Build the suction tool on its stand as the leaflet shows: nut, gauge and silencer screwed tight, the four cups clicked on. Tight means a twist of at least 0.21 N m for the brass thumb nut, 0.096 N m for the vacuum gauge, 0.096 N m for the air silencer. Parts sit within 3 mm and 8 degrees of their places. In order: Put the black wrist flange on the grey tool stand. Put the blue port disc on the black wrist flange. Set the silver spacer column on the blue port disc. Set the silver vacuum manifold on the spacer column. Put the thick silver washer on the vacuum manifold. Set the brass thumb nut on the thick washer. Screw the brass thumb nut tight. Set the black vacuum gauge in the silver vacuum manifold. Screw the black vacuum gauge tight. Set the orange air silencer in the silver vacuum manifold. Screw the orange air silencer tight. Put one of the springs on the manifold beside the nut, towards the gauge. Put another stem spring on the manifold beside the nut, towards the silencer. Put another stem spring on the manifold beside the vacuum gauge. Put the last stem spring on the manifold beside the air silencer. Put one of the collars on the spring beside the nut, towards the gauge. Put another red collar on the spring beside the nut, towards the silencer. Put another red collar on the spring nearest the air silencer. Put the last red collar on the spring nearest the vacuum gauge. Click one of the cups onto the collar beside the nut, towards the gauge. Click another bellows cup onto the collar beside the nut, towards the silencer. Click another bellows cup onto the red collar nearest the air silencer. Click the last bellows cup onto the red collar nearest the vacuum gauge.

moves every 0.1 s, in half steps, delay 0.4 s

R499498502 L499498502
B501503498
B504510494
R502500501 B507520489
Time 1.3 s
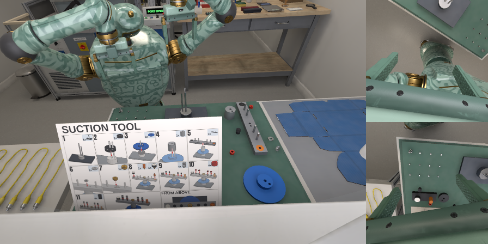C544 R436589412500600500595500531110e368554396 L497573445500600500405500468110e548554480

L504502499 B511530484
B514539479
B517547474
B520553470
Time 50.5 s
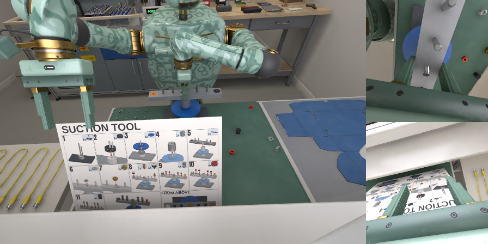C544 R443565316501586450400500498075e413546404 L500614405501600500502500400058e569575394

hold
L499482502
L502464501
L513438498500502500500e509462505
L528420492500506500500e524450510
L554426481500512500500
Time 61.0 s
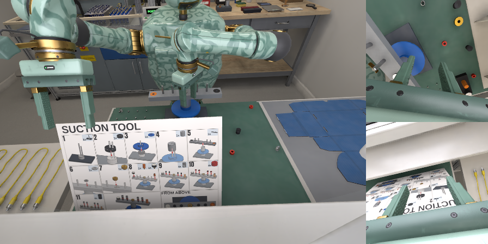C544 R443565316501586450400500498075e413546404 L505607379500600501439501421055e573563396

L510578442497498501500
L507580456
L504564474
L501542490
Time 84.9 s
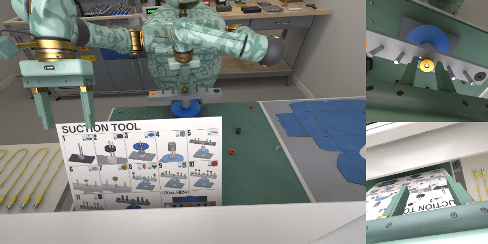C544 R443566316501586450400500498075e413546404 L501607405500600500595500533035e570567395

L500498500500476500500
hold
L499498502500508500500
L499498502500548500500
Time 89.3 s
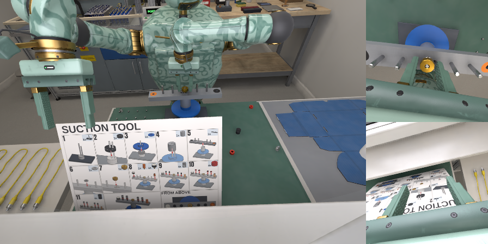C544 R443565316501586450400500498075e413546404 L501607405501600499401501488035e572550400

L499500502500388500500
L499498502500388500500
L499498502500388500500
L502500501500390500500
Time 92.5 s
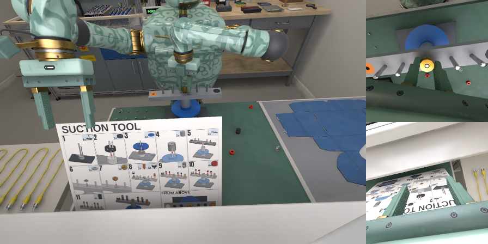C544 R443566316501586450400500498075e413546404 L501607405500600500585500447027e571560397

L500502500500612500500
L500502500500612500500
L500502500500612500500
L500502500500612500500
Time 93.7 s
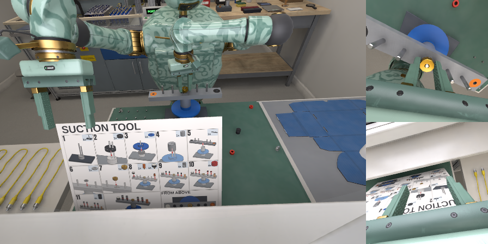C544 R443565316501586450400500498075e413546404 L501607405500600500400500493027e572550400

L500502500500542500500
hold
hold
L500502500500500500510
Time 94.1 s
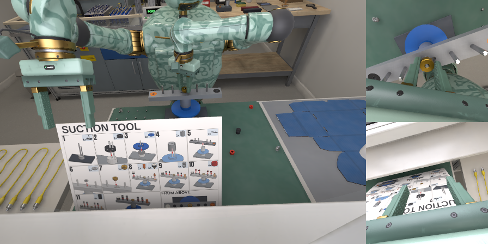C544 R443565316501586450400500498075e413546404 L501607405500600500423500564027e572548401

L500502500500500500508
hold
hold
L499498502498490499500
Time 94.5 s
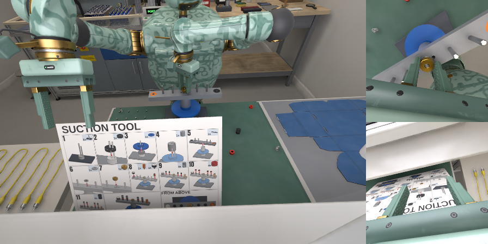C544 R443565316501586450400500498075e413546404 L501607405500600500427500568028e572548401

L499498502500450500500
L499498502500408500500
L500500500500386500500
L501500503500382500500
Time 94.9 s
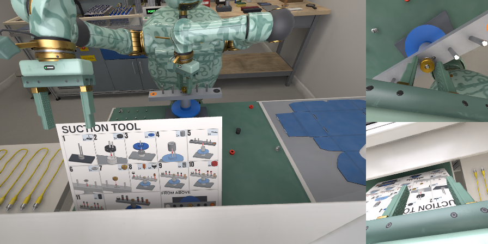C544 R443565316501586450400500498075e413546404 L501607405500600500425500566035e572548401

Re501500498 L501498503500382500500e500516494
L499498502500382500500
L499500502499384502500
L500500500500384500500
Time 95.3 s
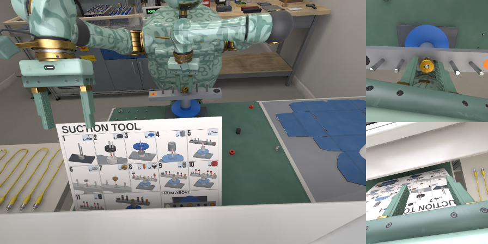C544 R443565316501586450400500498075e413546404 L501607405500600500400500495035e572549401

L500500500500382500500
L499498502500382500500
L501498503500382500500
L501500503500382500500e500524492
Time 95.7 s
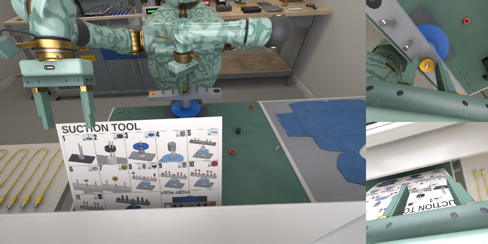C544 R443566316501586450400500498075e413546404 L501607405500600500440500420035e572553399

L500500500500384500500
L500500500500384500500
L499498502498382499500
L501500503498382499500
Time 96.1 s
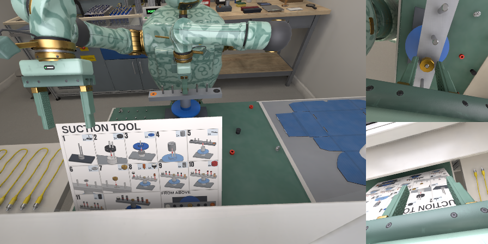C544 R443565316501586450400500498075e413546404 L501607405500600500524500403035e572556398

L499500502500384500500e496528492
L499500502500382500500
L500498500500382500500
L502498501500390500465
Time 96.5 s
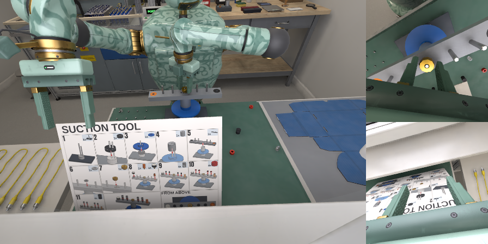C544 R443565316501586450400500498075e413546404 L501607405500600499590499456035e571560397

L501500503500432500500
L499500502500476500500
hold
L499500502500508500500
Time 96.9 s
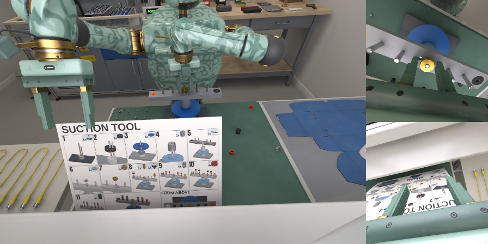C544 R443566316501586450400500498075e413546404 L501607405500600500592500540027e570566395

L499500502500550500500
L499500502500592500500
L499500502500612500500e503480505
L501500503498616499500
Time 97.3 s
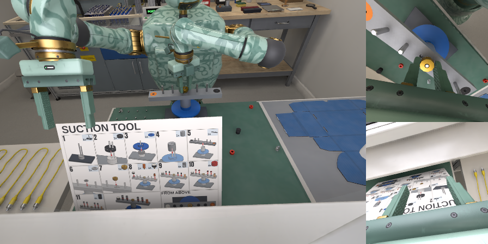C544 R443565316501586450400500498075e413546404 L501607405500600500588500548027e570566395

L501500503498616499500
L501500503500616500500
L501500503501616498500
L501500503500616500500
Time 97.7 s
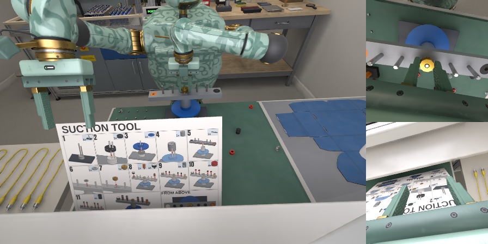C544 R443566316501586450400500498075e413546404 L501607405500600500596500473027e571562396

L501500503500616500500e501486504
L501500503498616499500
L502500501498616499500
L502500501498616499500
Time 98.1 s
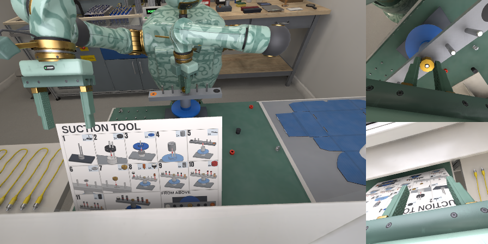C544 R443566316501586450400500498075e413546404 L501607405500600500542500409027e572557398

L502500501498616499500
L502500501498616499500
L502500501498616499500
L500500500501616498500
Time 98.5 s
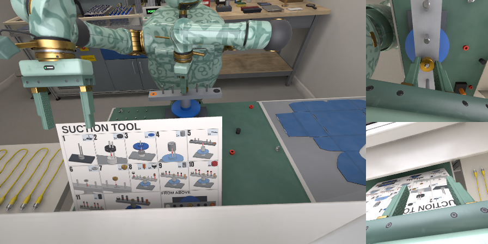C544 R443565316501586450400500498075e413546404 L501607405500600500458500409027e572553399

L499500502501616498500
L499500502500618500500
L500500500500618500500
L500500500500612500500
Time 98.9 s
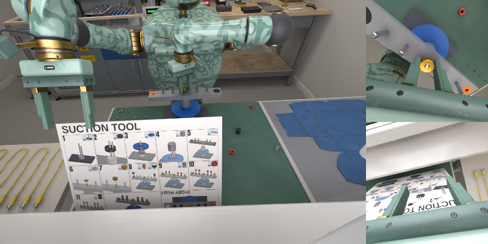C544 R443566316501586450400500498075e413546404 L501607405500600500404500473026e572550400

L499500502498570499500
L501500503498526499500
hold
hold
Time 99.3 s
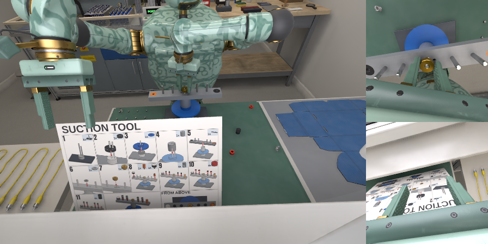C544 R443566316501586450400500498075e413546404 L501608405500600500416500554028e572548401

L499500502500526500500
L499500502500550500500
L500500500500540500500
hold
